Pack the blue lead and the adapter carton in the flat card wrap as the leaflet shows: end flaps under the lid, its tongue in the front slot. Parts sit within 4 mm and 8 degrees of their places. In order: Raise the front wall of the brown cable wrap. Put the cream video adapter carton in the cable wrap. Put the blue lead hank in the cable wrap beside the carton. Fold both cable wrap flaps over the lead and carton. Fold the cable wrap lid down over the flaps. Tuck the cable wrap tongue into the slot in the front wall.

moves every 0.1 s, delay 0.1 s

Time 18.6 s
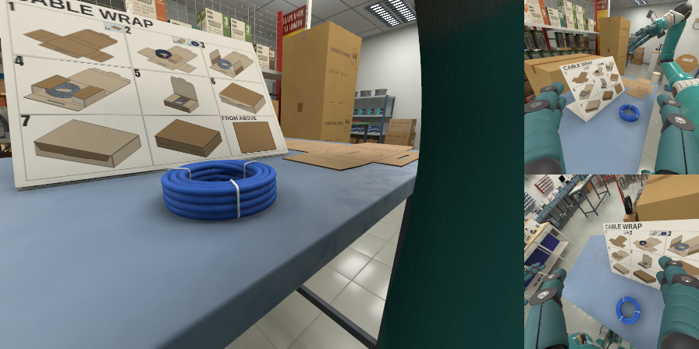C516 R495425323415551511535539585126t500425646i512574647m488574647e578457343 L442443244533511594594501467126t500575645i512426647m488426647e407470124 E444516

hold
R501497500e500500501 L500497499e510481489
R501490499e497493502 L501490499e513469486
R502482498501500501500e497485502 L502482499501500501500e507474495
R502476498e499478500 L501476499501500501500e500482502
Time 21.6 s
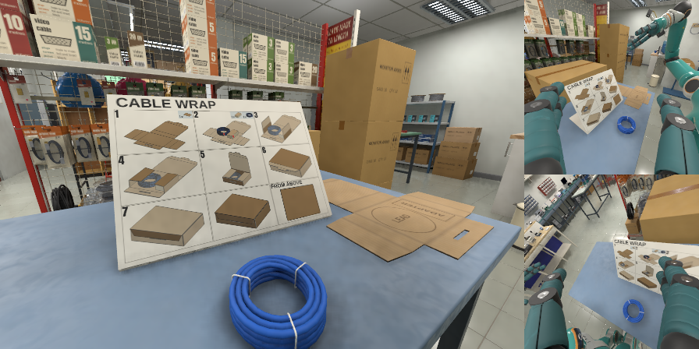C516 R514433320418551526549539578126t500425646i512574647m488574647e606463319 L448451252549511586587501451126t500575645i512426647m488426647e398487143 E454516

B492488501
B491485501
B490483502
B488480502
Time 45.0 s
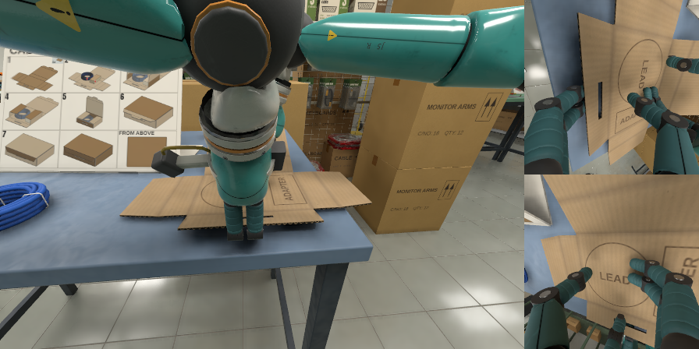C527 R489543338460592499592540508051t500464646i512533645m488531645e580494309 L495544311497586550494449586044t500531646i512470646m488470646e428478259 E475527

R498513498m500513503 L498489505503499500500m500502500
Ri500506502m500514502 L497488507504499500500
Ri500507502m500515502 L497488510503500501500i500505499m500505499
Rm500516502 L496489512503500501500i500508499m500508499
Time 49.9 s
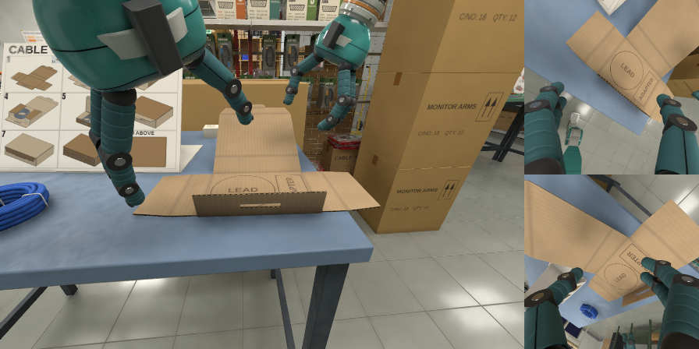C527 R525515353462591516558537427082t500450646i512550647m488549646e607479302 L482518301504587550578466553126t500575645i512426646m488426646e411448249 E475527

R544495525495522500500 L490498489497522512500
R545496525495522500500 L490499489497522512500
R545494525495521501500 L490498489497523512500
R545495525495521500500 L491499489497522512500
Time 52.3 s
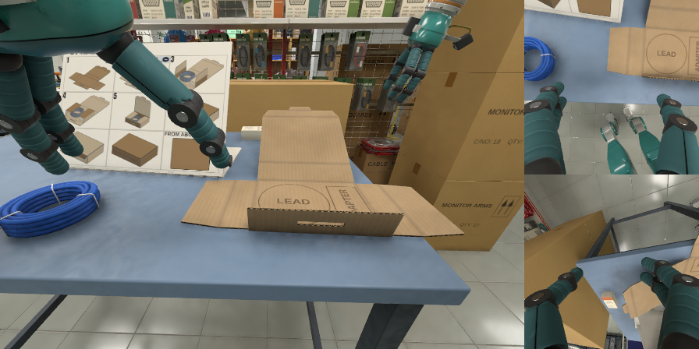C527 R581508385478595524473518405082t500450646i512550647m488549647e615469295 L474516292502591540600500495126t500575645i512426646m488426646e409440242 E475527

R500499499500500500500 B554516567
B548514560
B540511549
B528508535
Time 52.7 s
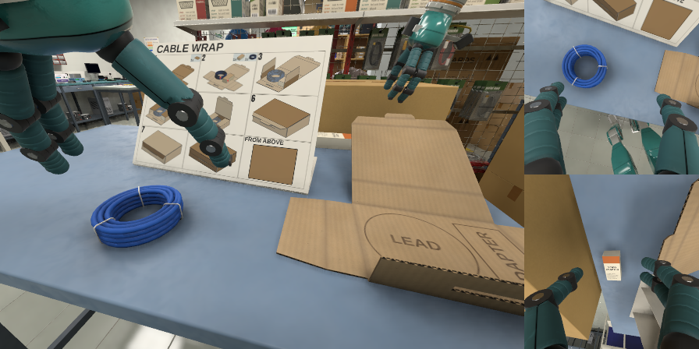C527 R581508385479595523473517405082t500450646i512550647m488549647e614469296 L474516292502592540600500495126t500575645i512426646m488426646e409440241 E475527

B515504519
hold
hold
hold
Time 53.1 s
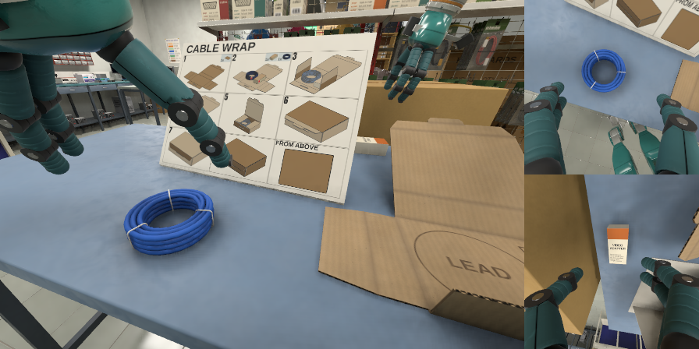C527 R581508385479595524473517405082t500450646i512550647m488549647e610469300 L474516292502591540600500495126t500575645i512426646m488426646e406440242 E475527

hold
hold
hold
hold
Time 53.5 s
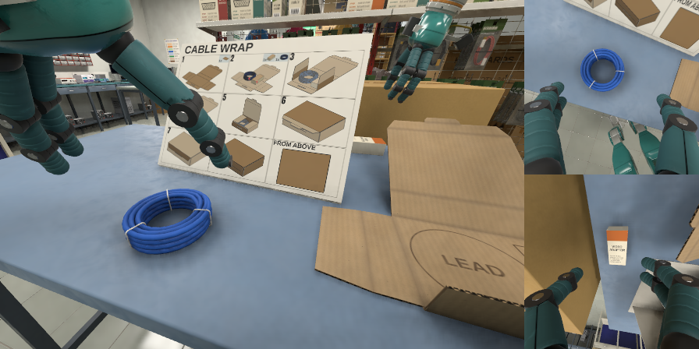C527 R581508385478595524473517405082t500450646i512550647m488549647e611469300 L474516292502591540600500495126t500575645i512426646m488426646e406440242 E475527

R500503500
R494519503
R488536506
R486544507
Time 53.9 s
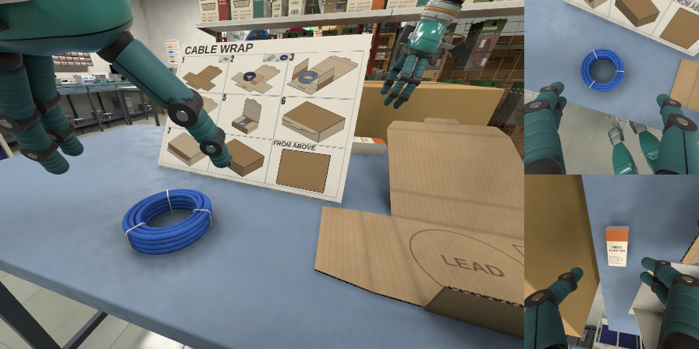C527 R580514385478595524473517405082t500450646i512550647m488549647e610471300 L474516292502591540600500495126t500575645i512426646m488426646e406440242 E475527

R486542507
R489535506
R492525504
R495515502
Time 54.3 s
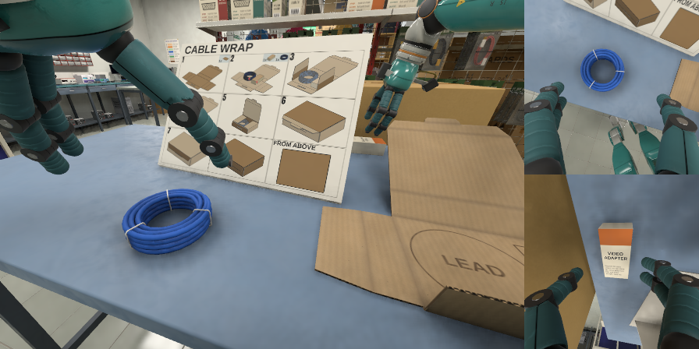C527 R574530388478595523473517405082t500450646i512550647m488549647e606479302 L474516292502591540600500495126t500575645i512426646m488426646e406440242 E475527

R498507501
hold
R500501500
hold
hold
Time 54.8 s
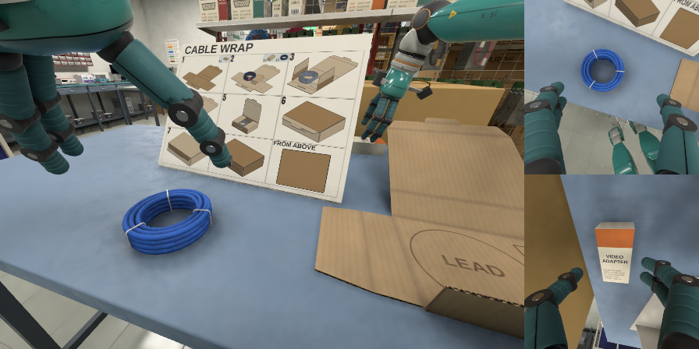C527 R573533389478595524473517405082t500450646i512550647m488549647e605481303 L474516292502591540600500495126t500575645i512426646m488426646e406440242 E475527

R498512501t500503500i500496500m500496500
R497523501t500511500i500488500m500488500
R497523501m500488500
R499514501t500509500i500488500m500488500
R499510500t500506500i500489500m500489500
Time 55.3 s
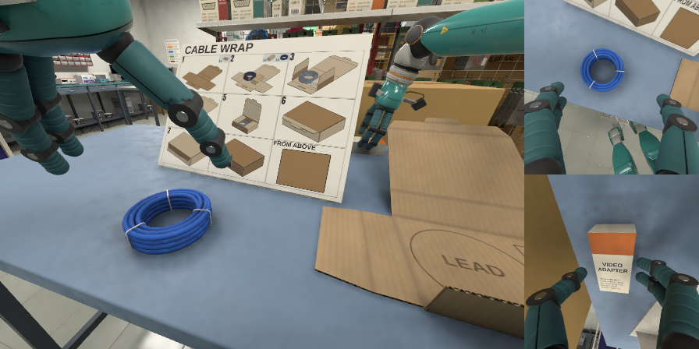C527 R572540389478595524473517405066t500458646i512541647m488541647e603484303 L474516292502591540600500495126t500575645i512426646m488426646e406440242 E475527

R499509500t500509500i500495500m500495500
R499506500t500505500i500495500m500495500
Rt500502500i500498500m500498500
Rt500506498i500493499m500494499
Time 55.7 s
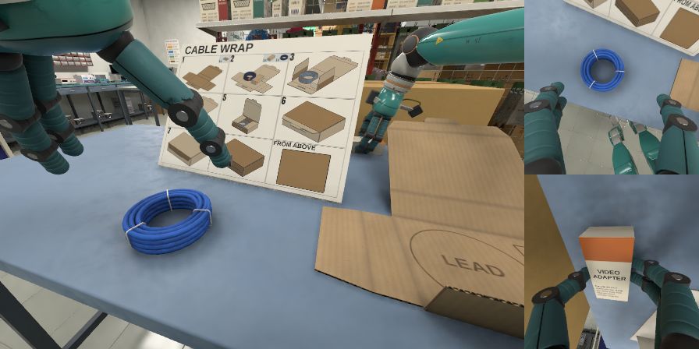C527 R572543389478595524473517405052t500464646i512534647m488533647e603486303 L474516292502591540600500495126t500575645i512426646m488426646e406440242 E475527

Rt500512497i500490498m500491498
Rt500514497i500489498m500490498
Rt500514497i500489498m500489498
Ri500489498
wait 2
R503479499
R508457497500499499500
R514446493500496499500
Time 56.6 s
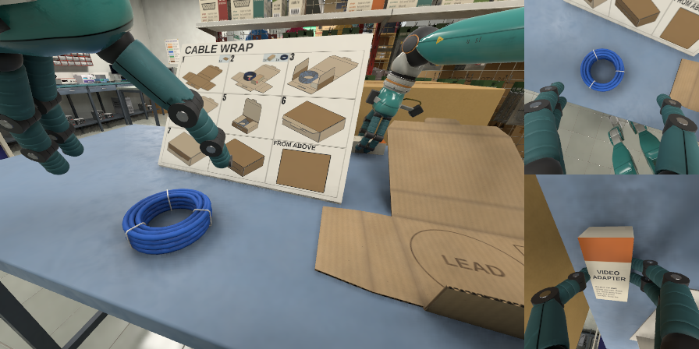C527 R572541389478595523473517405049t500465645i512532647m488531646e603484303 L474516292502591540600500495126t500575645i512426646m488426646e406440242 E475527

R518452488499492499500
R522454486499489500500
R525458482499487500500
R525464475500485500500
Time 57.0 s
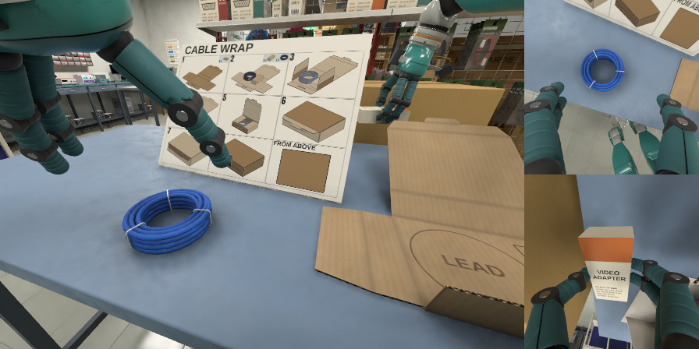C527 R580519384477595521483517403049t500465645i512532647m488531646e610474300 L474516292502591540600500495126t500575645i512426646m488426646e406440242 E475527

R523471468500483500500
R518480462499482501500
R515488458499482501500
R512495456500482500500
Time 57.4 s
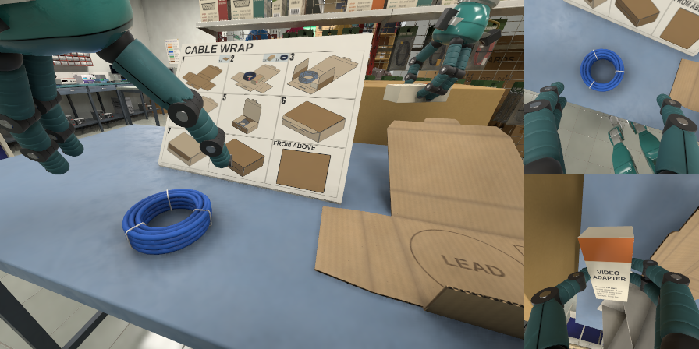C527 R589506371473595515507518402049t500465645i512532647m488531646e621466291 L474516292502591540600500495126t500575645i512426646m488426646e406440242 E475527

R510497455500482500500
R508500454499481501500
R505502454499481501500
R502505454499482501500
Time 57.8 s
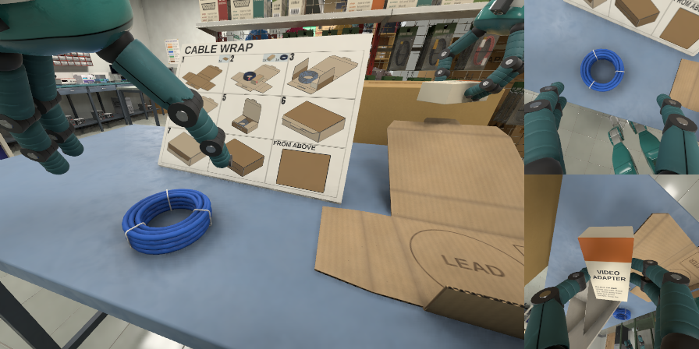C527 R593505352471595507534518408049t500465645i512532647m488531646e631451275 L474516292502591540600500495126t500575645i512426646m488426646e406440242 E475527

R501508453500482501500
R499512453500482501500
R496514453500482501500
R494517454499482500500
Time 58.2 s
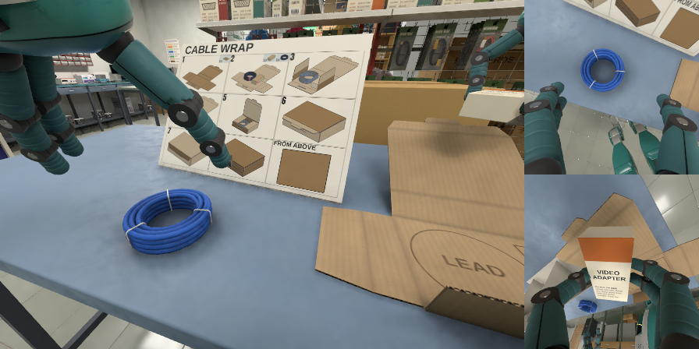C527 R593509331470595499558518420049t500465645i512532647m488531646e626428263 L474516292502591540600500495126t500575645i512426646m488426646e406440242 E475527

R494518453499482500500
R493518453500482500500
R492518453500482500500
R492520453499482500500
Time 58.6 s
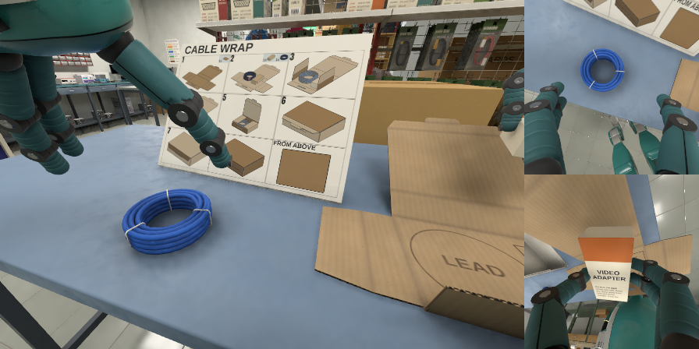C527 R591516311471595491577517439049t500465645i512532647m488531646e624421255 L474516292502591540600500495126t500575645i512426646m488426646e406440242 E475527

R493523455499482500500
R493530460500485500500
R493535467500489500500
R494533476499493501500
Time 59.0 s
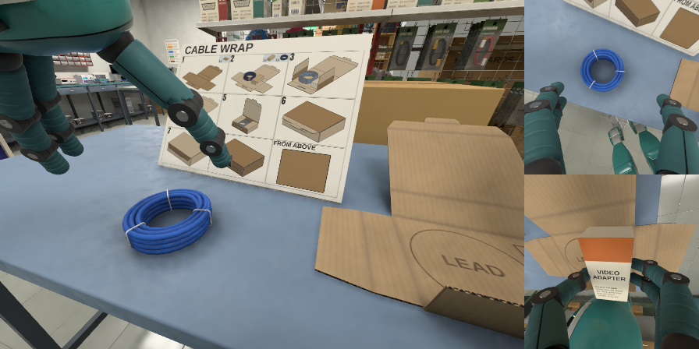C527 R588527291475595484590517460049t500465645i512532647m488531646e623419253 L474516292502591540600500495126t500575645i512426646m488426646e406440242 E475527

R497526486500496500500
R498516493
R499508497
hold
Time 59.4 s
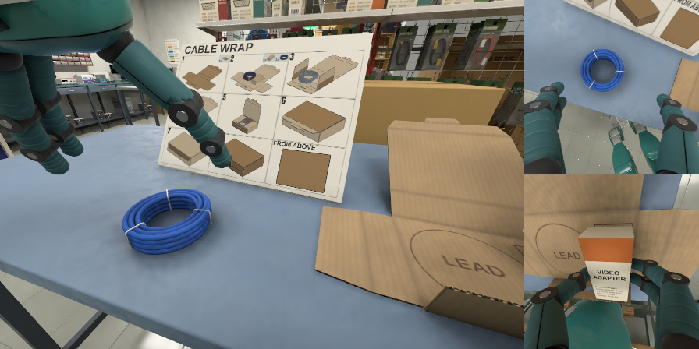C527 R586539284476595482593517467049t500465645i512532647m488531646e624423258 L474516292502591540600500495126t500575645i512426646m488426646e406440242 E475527

R500500500
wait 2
R500505499500499500500
R501510498500498500500
R501510499
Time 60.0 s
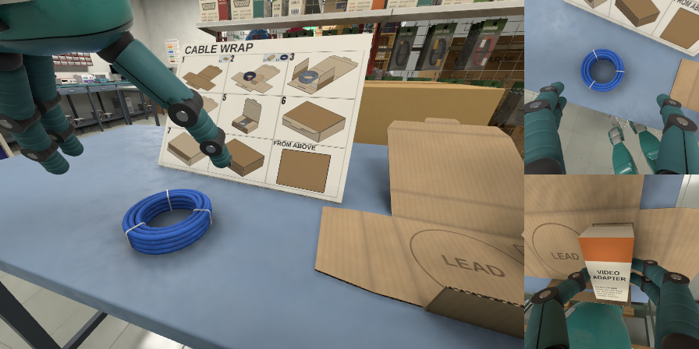C527 R586540284476595482593517467049t500465645i512532647m488531646e625424259 L474516292502591540600500495126t500575645i512426646m488426646e406440242 E475527

R501507500
R500503500
hold
hold
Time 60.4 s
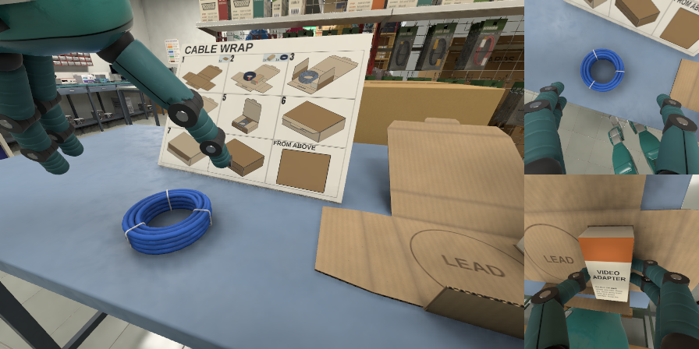C527 R586543283476595481593517468049t500465645i512532647m488531646e626426261 L474516292502591540600500495126t500575645i512426646m488426646e406440242 E475527

Rt500507499i500494499m500495499
Rt500499500i500499500m500499500
Rt500498500i500502500m500502500
Rt500498500i500503500m500503500
Rt500497500i500504500m500504500
Rt500493500i500509500m500509500
Rt500492500i500509500m500510500
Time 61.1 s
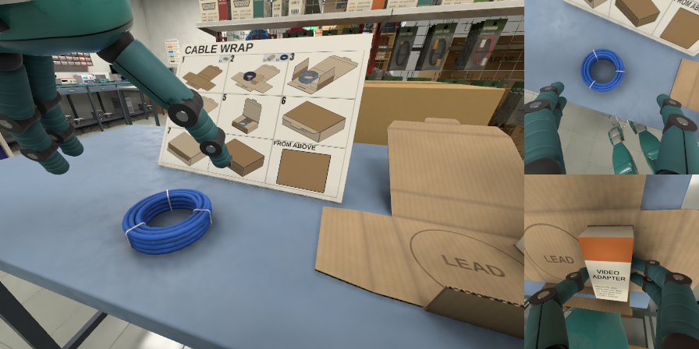C527 R586543283476595481593517468057t500461645i512535647m488534646e626426261 L474516292502591540600500495126t500575645i512426646m488426646e406440242 E475527

Rt500495500
Ri500504500
hold
hold
hold
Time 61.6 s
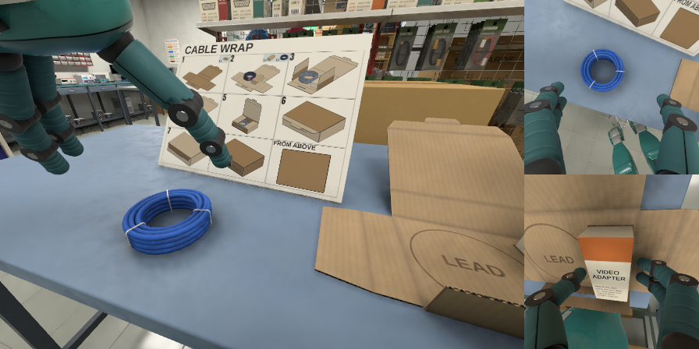C527 R586543283476595481593517468071t500455645i512543647m488543646e626426261 L474516292502591540600500495126t500575645i512426646m488426646e406440242 E475527

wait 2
R501493500 L498505503500502500500
R502479501501500501500 L494514509500506500500
R504470504503501502500 L490521512500508500500
R506469507507502503500 L489522513500509500500
R509470509510503505500 L490522514500510500500
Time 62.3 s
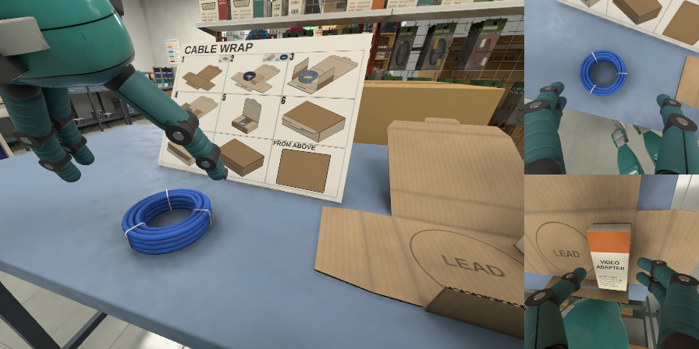C527 R587536284475595484593519468071t500455645i512544647m488543646e624420255 L472521295505591540599500488126t500575645i512426646m488426646e404444242 E475527

R511470511511503506500 L491522514501510500500
R509475510509502505500 L492518512501508500500
R506483507507502503500e505502474 L494513508500505500500
R504489505505501502500e516516473 L496509505500503500500
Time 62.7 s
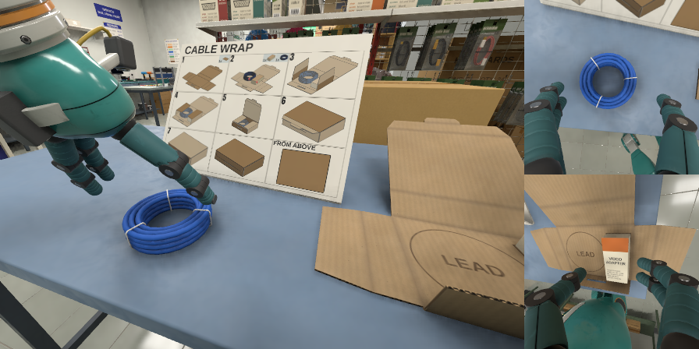C527 R591523289468595499590530468071t500455645i512544647m488543646e622414239 L468530301511591539597500474126t500575645i512426646m488426646e401451241 E475527

R503493503503501502500e523527473 L498506504500503500500
R502496502e522529479 L499504502
R501498501501500500500e514521487 L499501501
hold
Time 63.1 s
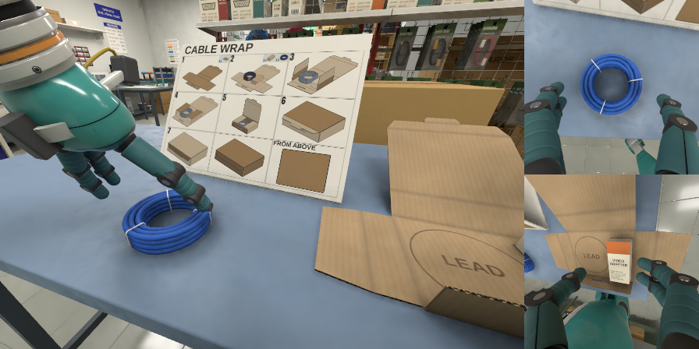C527 R592520290465594505588534468071t500455645i512544647m488543646e630423228 L467533302512591539595500470126t500575645i512426646m488426646e401453241 E475527

hold
hold
hold
hold
hold
